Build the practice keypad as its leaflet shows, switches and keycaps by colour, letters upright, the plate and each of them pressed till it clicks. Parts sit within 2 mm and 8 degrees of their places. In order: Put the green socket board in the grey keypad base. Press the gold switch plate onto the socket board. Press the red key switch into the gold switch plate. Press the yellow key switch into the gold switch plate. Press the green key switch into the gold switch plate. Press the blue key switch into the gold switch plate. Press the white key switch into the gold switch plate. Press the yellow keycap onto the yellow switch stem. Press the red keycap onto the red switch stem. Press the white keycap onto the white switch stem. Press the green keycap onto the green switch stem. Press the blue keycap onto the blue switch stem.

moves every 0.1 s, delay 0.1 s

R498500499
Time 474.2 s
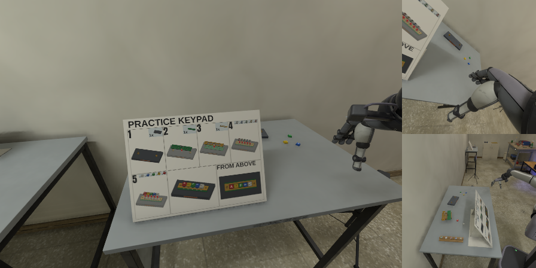C531 R584557317500600500532500595081t513490603i518589604m503589605r489590602e528518237 E519531

R499499499
R498495499e507496504
R499490499e507490504
R498484499e507484504
R498478499e507479504
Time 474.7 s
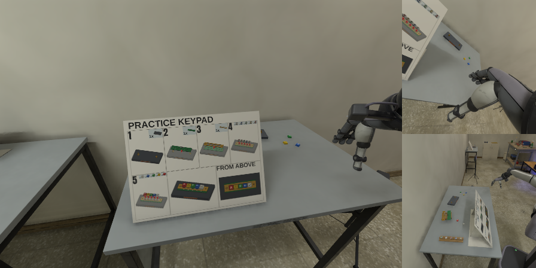C531 R584557317500600500532500595081t513490603i518589604m503589605r489590602e528519237 E519531

R498473499e507476504
R498468499e508474505
R498468499e508473505
R498470499e508473505
R498472499e508473505
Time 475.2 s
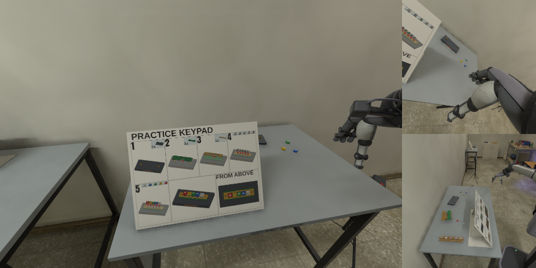C531 R584555317500600500532500595081t513490603i518589604m503589605r489590602e528519237 E519531

R498472500e508473504
R498473500e508473504
R498473499e508473504
R498474499e508473504
R498472499e508473504
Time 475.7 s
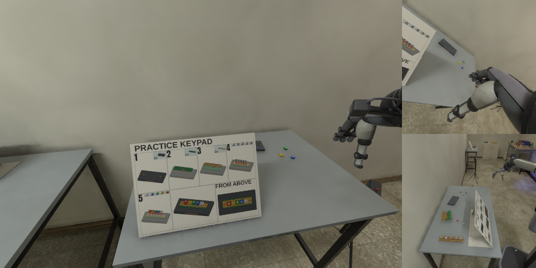C531 R583555317500600500532500595081t513490603i518589604m503589605r489590602e528519237 E519531

R498473499e508473505
R499473499e508473505
R499472499e508473505
R498473499e508473505
R498473499e508473505
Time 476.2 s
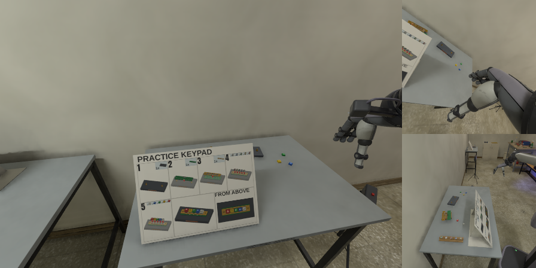C531 R583555317500600500532500595081t513490603i518589604m503589605r489590602e528519237 E519531

R498473499e508473505
R498472499e508473505
R498472499e508473505
R498473499e508473504
R498473499e509473504
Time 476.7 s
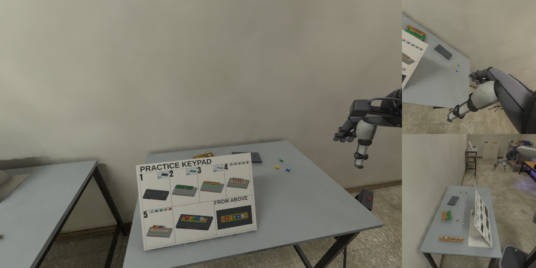C531 R583555317500600500532500595081t513490603i518589604m503589605r489590602e527519237 E519531

R498473499e509473504
R498474499e509473505
R498473499e508473505
R498473499e508473505
R498474499e508473505
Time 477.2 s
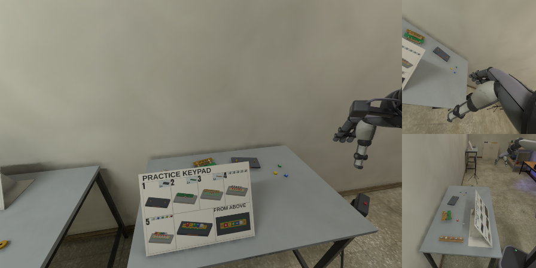C531 R583556317500600500532500595081t513490603i518589604m503589605r489590602e527519236 E519531

R498477499e508473505
R498483499e508477505
R497489499e508485505
hold
hold
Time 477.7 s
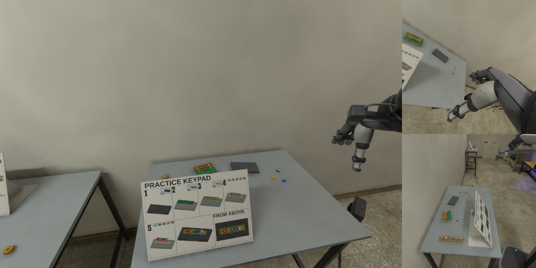C531 R583557317500600500532500595081t513490603i518589604m503589605r489590602e527519237 E519531

R498499499
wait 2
B501499502
B503497508
B507493517
B512489526
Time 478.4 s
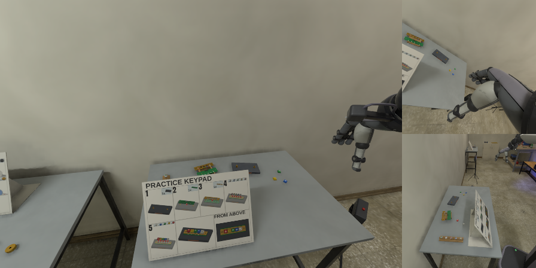C531 R583557317500600500532500595081t513490603i518589604m503589605r489590602e527518237 E519531

B517485536
B521482544
B524479552
B527477560
B530475567
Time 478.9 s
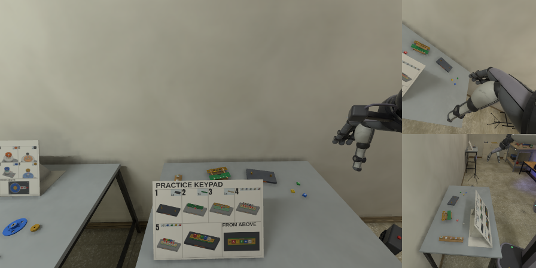C530 R585557318500600500532500595081t513490603i518589604m503589605r489590602e531518238 E519531

B533473572
B536471576
B538470581
B539469584
B539468586
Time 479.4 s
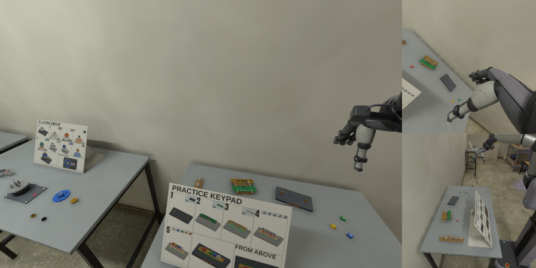C530 R586557318500600500532500595081t513490603i518589604m503589605r489590602e530518237 E519531

B540468586
B540468586
B540468585
B538469583
B537471580
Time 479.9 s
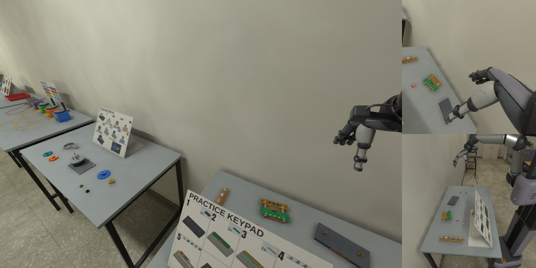C530 R586557318500600500532500595081t513490603i518589604m503589605r489590602e530518237 E519531

B534472575
B532474570
B529476564
B526478557
B522481549
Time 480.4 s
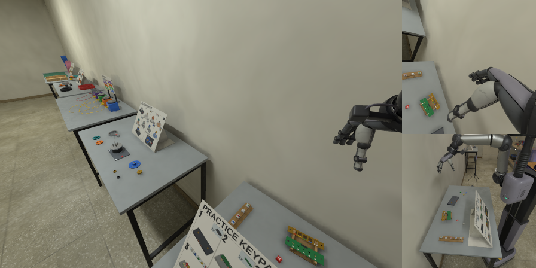C531 R586557318500600500532500595081t513490603i518589604m503589605r489590602e531518238 E519531

B519484541
B515487533
B510490524
B506495514
hold
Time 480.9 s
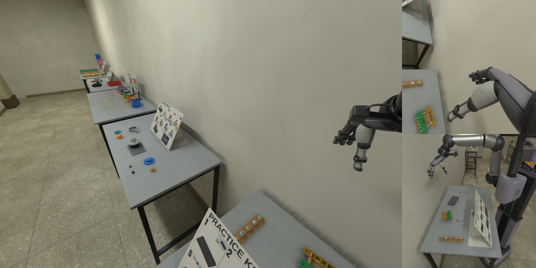C531 R586557318500600500532500595081t513490603i518589604m503589605r489590602e531518238 E519531

hold
hold
hold
hold
hold
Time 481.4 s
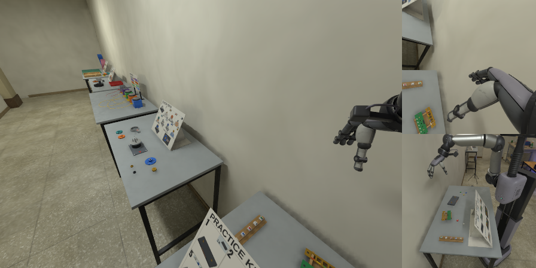C530 R586557318500600500532500595081t513490603i518589604m503589605r489590602e532518239 E519531

hold
hold
E500497
E500485
E500462
E468465
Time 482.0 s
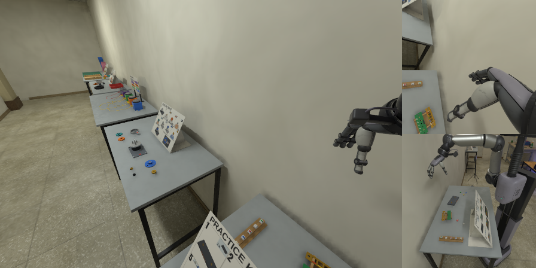C529 R586558318500600500532500595081t513490603i518589604m503589605r489590602e532519239 E519529

E428476
E387491
E358497
E339499
E327500
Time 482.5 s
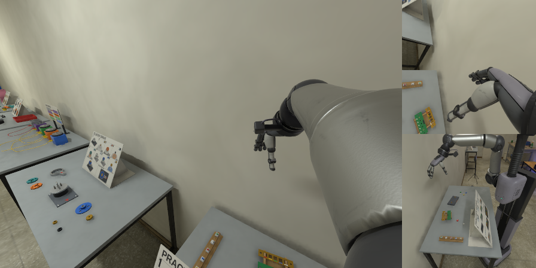C523 R537561345500600500488500599081t513490603i518589604m503589605r489590602e523522251 E493523

E322500
E366541
E420586
E467617
E489619
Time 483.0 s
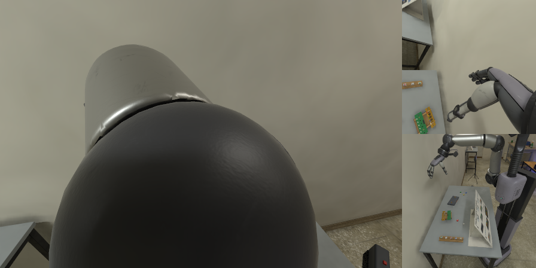C533 R449556338500600500425500567081t513490603i518589604m503589605r489590602e500517258 E452534

E497600
E499573
hold
hold
hold
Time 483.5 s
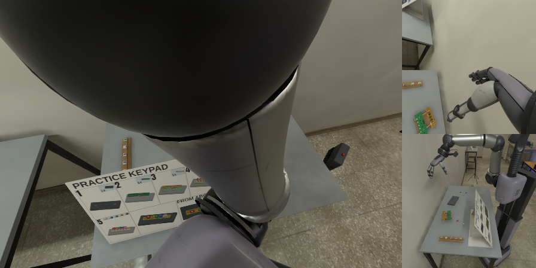C559 R446546341500600500424500565081t513490603i518589604m503589605r489590602e500507262 E450559

hold
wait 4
Ri499500500m500493500r500498500
Ri497500500m500475495r500479500
Ri496500500m501455478r501454487
Ri496500500m502456461r502450465
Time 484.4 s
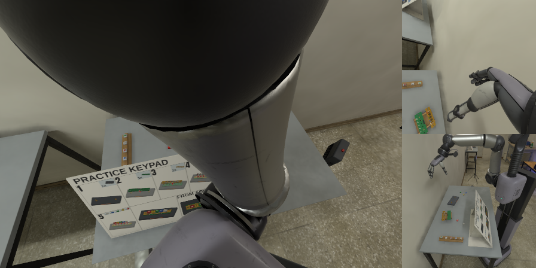C559 R446545341500600500424500565079t513490603i516589604m503573603r489577603e500506263 E450560

Rm501473463r502466454
Rm501491478r501489468
Rr501498485
Rm500500498r500500495
R500502499t500504501i500495501m500500499
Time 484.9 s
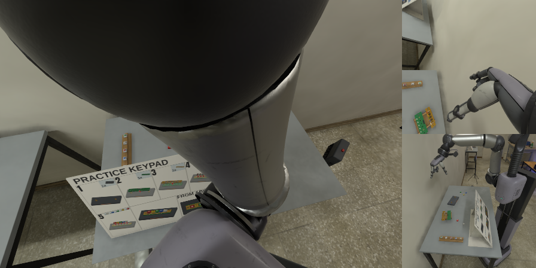C559 R446545341500600500424500565060t513489603i513588604m505537563r492534557e500506263 E450560

R503512500500501500500t500509500i500489496r500500499
R506525502500503500500t500511496i500488492e497501496
R510543503500505500500t500513490i500491489e496501496
R513557505500507500500t500512487i500493488e496502499
R515567505500507500500t500506497i500499499m500500499e498501504
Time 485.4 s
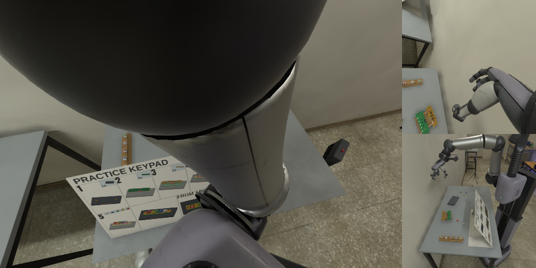C559 R448554342500600500426500567038t513504598i513572597m505537563r492534555e499507262 E450560

R516570506500508500500t500506499i501494498m500500498r500500498
R517572506501508500500t500502497i500500499m500499500r500499500
R517572506501508499500t500502498i500496497m500500499r500500499
R518572506501508499500t500505499i500495498m500500498r500500498
R518572506500508499500t500499498i500502500m500500501r500500501
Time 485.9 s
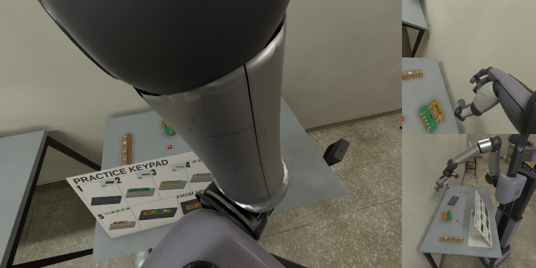C559 R455583345500600500434500575029t513511593i513567592m505536562r492534555e499507267 E450560

R517572506500508500500i500502499
R517571506500508500500m500500502r500500502
R517571506500508500500
R517571506501508500500
R517571506501508500500
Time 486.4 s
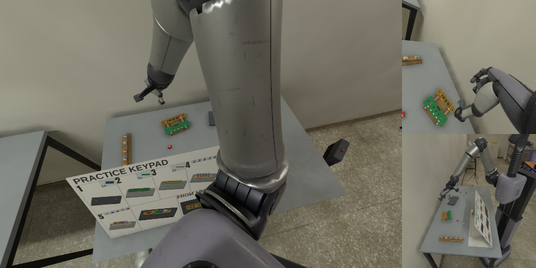C559 R462612348500600499442501582030t513510591i513568591m505536563r492534556e507510290 E450560

R516571506501508500500e528552571
R516571506500508500500
R516571506500508500500
R516571506501508500500
R515568504501507500500
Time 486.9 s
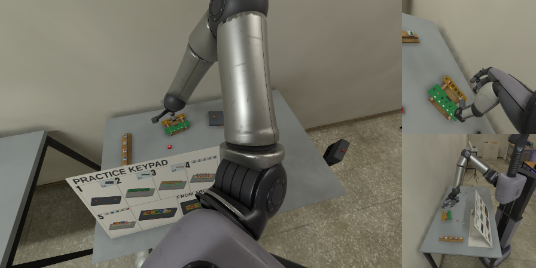C559 R468641351500600499452501587030t513510591i513568591m505536563r492534556e516530318 E450560

R511559503501505501500
R506546501
R503528500
hold
R500504499500500500500
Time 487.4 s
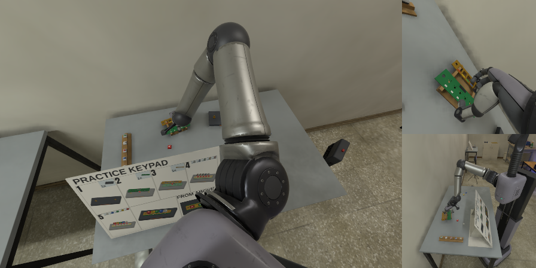C559 R472661352500600500457500590030t513510591i513568591m505536563r492534556e516550328 E450560

hold
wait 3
R499499498
R499498498
hold
hold
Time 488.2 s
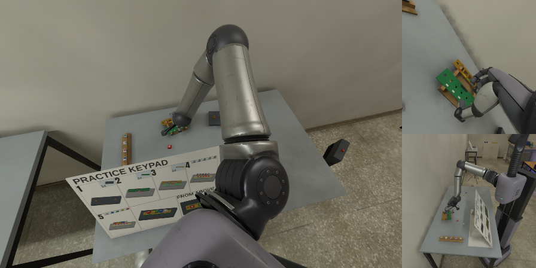C559 R471662352500600500457500590030t513510591i513568591m505536563r492534556e516551329 E450560

hold
R500505500
R500511502
R500515502
R500515501
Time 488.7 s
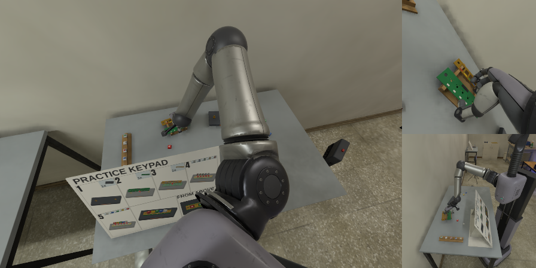C559 R471664352500600500457500590030t513510591i513568591m505536563r492534556e516552329 E450560

hold
hold
R500501499
hold
hold
hold
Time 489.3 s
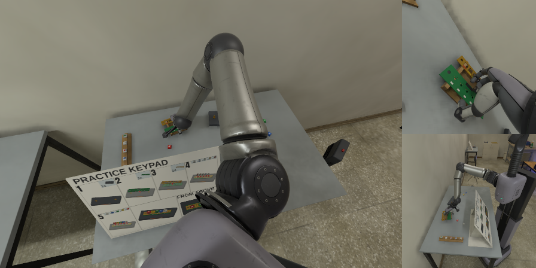C559 R472667353500600500457500590030t513510591i513568591m505536563r492534556e515556330 E450560

Rt500505500i500495500
hold
Ri500495500
Rt501504500i501495500
hold
hold
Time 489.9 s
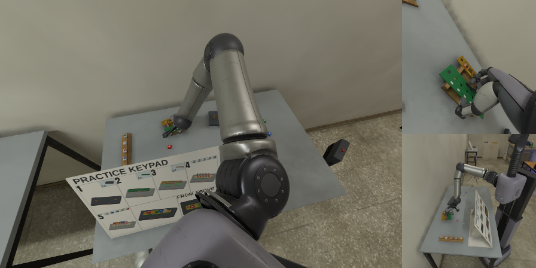C559 R472667353500600500457500590022t513515591i514563591m505536563r492534556e515556330 E450560

Rt500502500
Ri500499500
Rt499499499i500497499m500500499
Rt500502499i501494498m500500497r500500498
Rt500506498i501492497
Rm500500497r500500497
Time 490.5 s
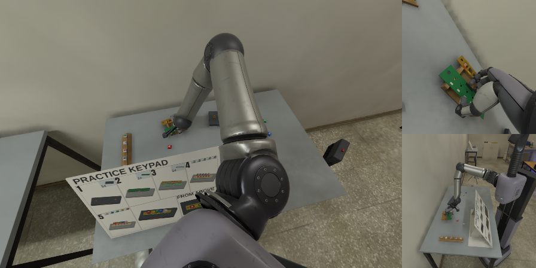C559 R472667353500600500457500590020t514516591i514559591m505537561r492534555e515556330 E450560

Rt500509497i501490497m500500497
Rr500500498
Rm500500497r500500498
Rr500500498
hold
Rm500500498r500500498
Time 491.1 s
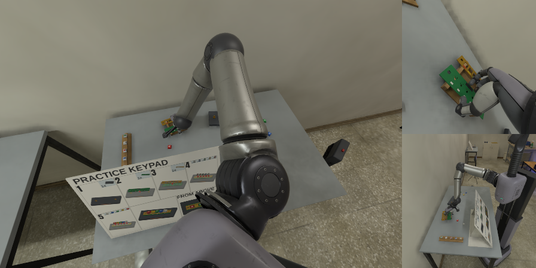C559 R472667353500600500457500590019t514516591i514560592m505537556r492534551e515556330 E450560

R500499499e504502501
R499496499
R499492499m500501498r500501498
R499484499
R501477499
R506470500500502500500
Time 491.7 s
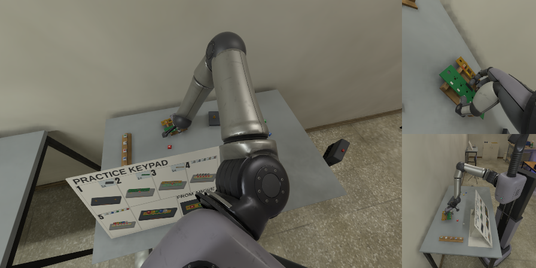C559 R471665353500600500457500590020t514517591i514560592m505537553r492534548e516555330 E450560

R514467502500503500500t500507497r500501499
R525474505500505500500
R535484507500507500500
R541494509500508500500
R544498510500509500500
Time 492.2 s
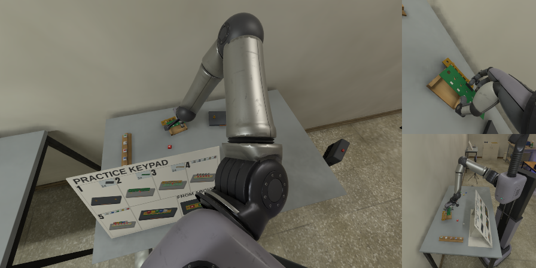C559 R478655354500600500461500592020t514517591i514560592m505538553r492536547e523545327 E450560

R544499510500509499500
R544499510500509499500e532499495
R544499510500509499500e531499494
R544500510500509500500e530500494
R544500510500509500500
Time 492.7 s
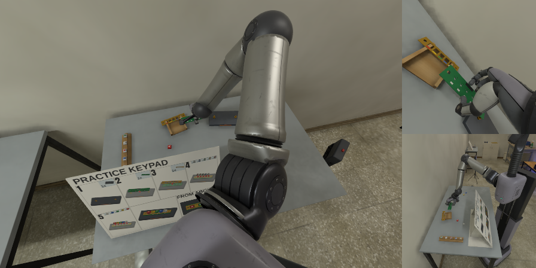C559 R496654359500600500472500596020t514517591i514560592m505538553r492536547e536544325 E450560

R544499510500508500500
R544499510500509500500
R544499510500509500500
R545499511501509499500
R544500511501509499500t500507498i502490496r500501500e510497494
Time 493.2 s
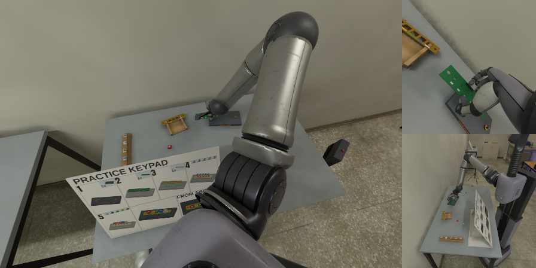C559 R513654363499600500484500599020t514517591i514560592m505538553r492536547e545543322 E450560

R543503510500508499500e504498497
R540507509500508500500e503503500
R531513507500506500500
R520518504
R510515501500502499500t500506498i501491497
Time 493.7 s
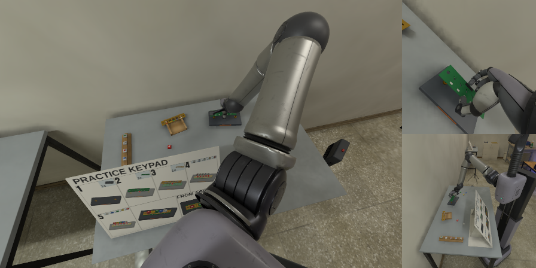C559 R530656367500600500495500600020t514516591i514560592m505538553r492536547e549543321 E450560

Ri501492497
R500502500t500505498
hold
hold
Ri501493497
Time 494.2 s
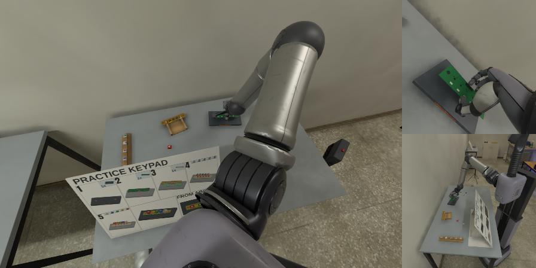C559 R533660368500600500497500600020t514516591i514560592m505538553r492536547e550547322 E450560

hold
R499500500500500501500
R499501500501501502500
R500504501501501503500
R500507500
R500508500
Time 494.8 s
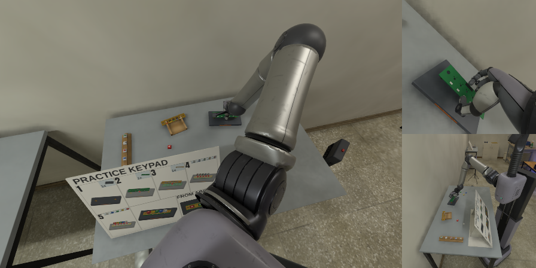C559 R533661368498600501498499600020t514516591i514560592m505538553r492536547e551548322 E450560

R499507500
R499506500
R499505500
R499504499
R500503499t499506498i501492497
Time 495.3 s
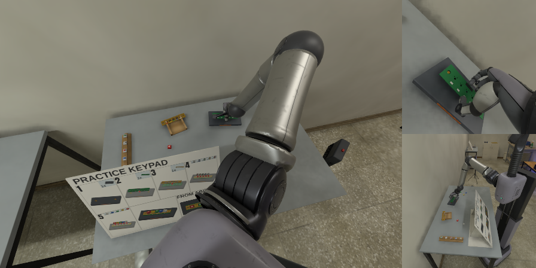C559 R532664369498600501498499600020t514516591i514560592m505538553r492536547e552551323 E450560

R499503499
R500502499
R499502499
hold
R499501499
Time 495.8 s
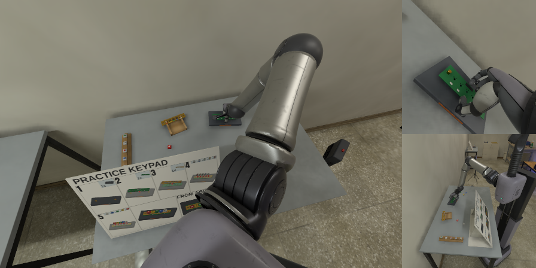C559 R532665368498600501498499600020t514516591i514560592m505538553r492536547e553553323 E450560

hold
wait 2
Rt500504498i501494498
Rt500501499i500498499
Rt500499500i500501500
Rt500497500i500502500
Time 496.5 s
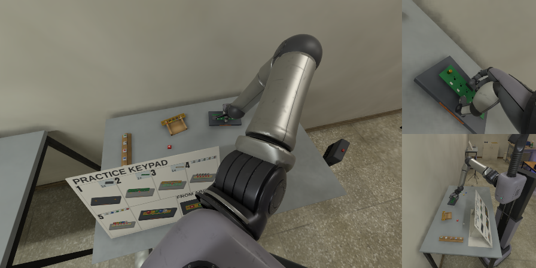C559 R532666368498600501498499600020t514516591i514560592m505538553r492536547e553553323 E450560

Rt500496500i500504500
Rt498493500i499509500m500499503r500499502
Rt499496500i499507500m500499506r500498505
Rm500499506r500498505
Rm500500505r500498505
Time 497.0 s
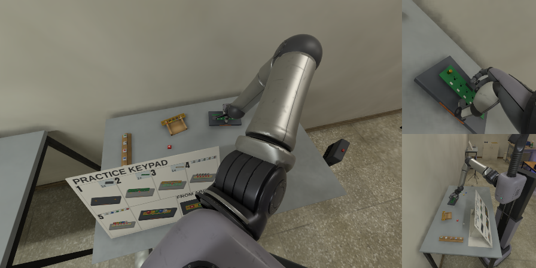C559 R532666368498600501498499600029t513510591i513567592m505537555r492535549e553553323 E450560

Rm500500504r500499504
R500497500t500500499
R500488500m500500502r500500502
R497477499
R483469498500497499500
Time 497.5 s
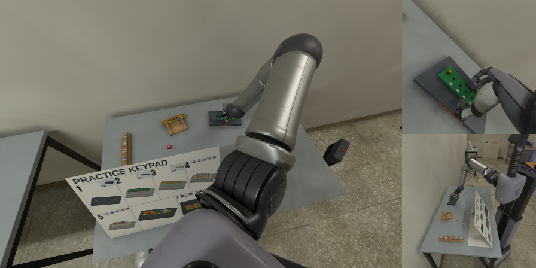C559 R532665368498600501498499600030t513510591i513568592m505536562r492534555e552552323 E450560

R467468497500494499500
R449476496500491499500
R436486496499488499500
R429494497499487499500
R426498496500486500500e458502510
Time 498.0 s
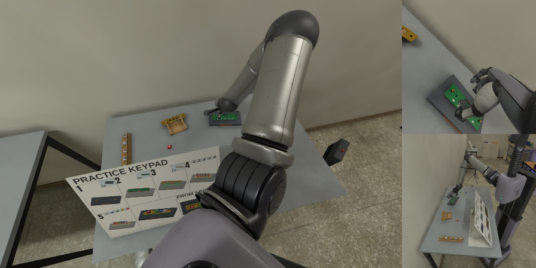C559 R519655368498600501490499599030t513510591i513569592m505536562r492534555e543542323 E450560

R426500496500486500500e456504509
R426500495500486500500e454504506
R426499495500487500500e449504503
R426500495500487500500e447505500
R427503495500487500500e447508498
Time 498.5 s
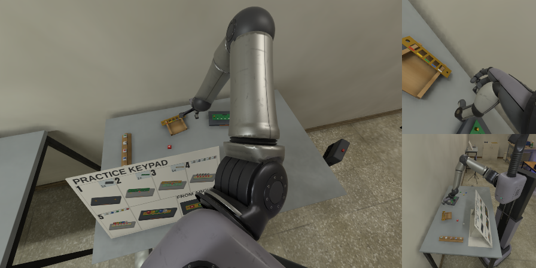C559 R490654367500600500471500596030t513510591i513569592m505536562r492534555e523543326 E450560

R432508495500487500500e451514498
R450517496e464521501
R470524497500494500500
R488521498
hold
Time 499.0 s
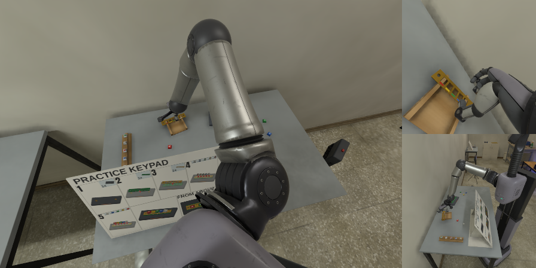C559 R467659365500600500457500590030t513510591i513569592m505536562r492534555e506549326 E450560

hold
hold
hold
R500506499t500503500i500499499
R500512499i500496499
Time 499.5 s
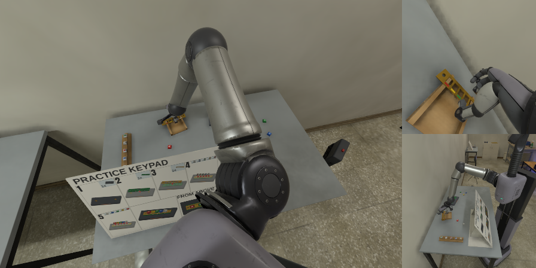C559 R466662365500600500456500590030t513510591i513569592m505536562r492534555e505552327 E450560

R500516499t500502500i500497500
R500514499t500502500i500498500
R500509499t501506499i501495499m500500498r500500498
Rt500501500i500498500m500501500r500501500
Rt501504499i501495499m500500499r500500499
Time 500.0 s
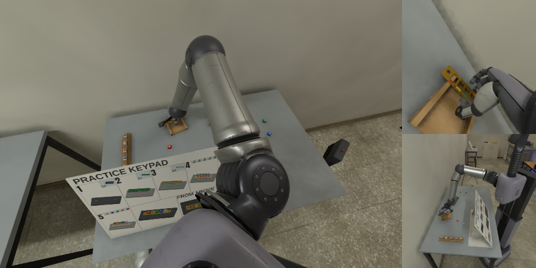C559 R466667365500600500456500590024t513514590i513565591m505536562r492534555e504556328 E450560

Rt500498501i499502501m500500501r500500501
Rt500498500
Rm500500501
Rt501504500i501495500
Rt501504500i501495500
